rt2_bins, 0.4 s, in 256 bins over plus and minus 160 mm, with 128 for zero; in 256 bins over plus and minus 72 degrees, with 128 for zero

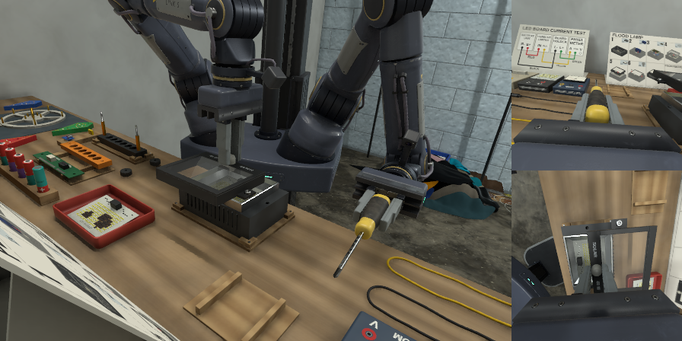R 469 75 926, 6 1 -100, 94 -32 5, 19. L 494 324 877, 96 -26 -5, -26 -96 0, 29. Base. Camera 978 285 1163, -86 -27 -43, -32 94 5

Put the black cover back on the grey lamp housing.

0 85 138 124 129 126 128 255 128 128 128 128 128 128 255 128 128 128
